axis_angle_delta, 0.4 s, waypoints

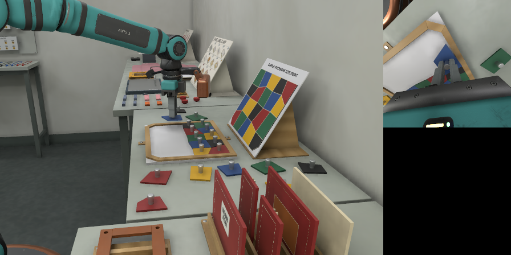R 487 491 60, 0 0 -100, 2 100 0, 13. Camera 744 -624 383, -16 94 -31, 99 17 -1

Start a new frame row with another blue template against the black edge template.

position: 0.4 -0.3 -2.2; rotation: 0.00 0.03 -1.00 4.3; gripper: 0.0
